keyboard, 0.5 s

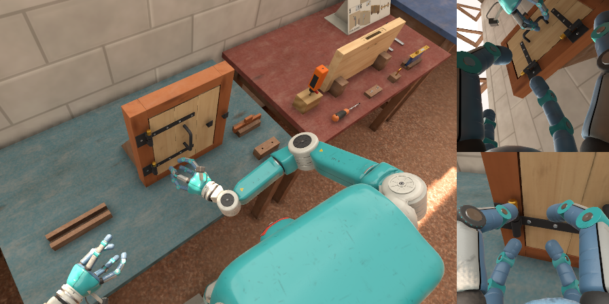R -67 909 524, -79 13 60, 50 71 50, 43, tips 0 -28 124, 27 0 123, 0 28 123, -26 0 124. L -214 876 245, 53 8 84, -4 100 -7, 126, tips 0 74 123, 35 0 123, 0 -75 123, -5 0 122. Camera 1078, 9 83 55, 99 -11 0

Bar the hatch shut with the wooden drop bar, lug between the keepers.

R> d104 f4 w60 i3 e1 l11 z13 middle 0 -1 0
